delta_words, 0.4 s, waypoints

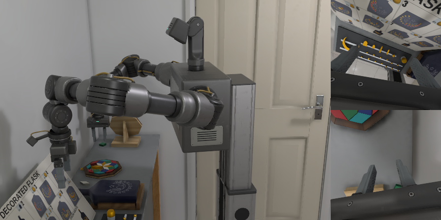R -365 716 1842, 0 100 0, -100 0 -1, 43. L -338 544 1087, 0 100 0, -10 0 99, 110. Base. Camera 814, -1 29 96, 100 3 0

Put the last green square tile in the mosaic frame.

R left 16 down 1 away 103 cw 28 L right 0 B500500500
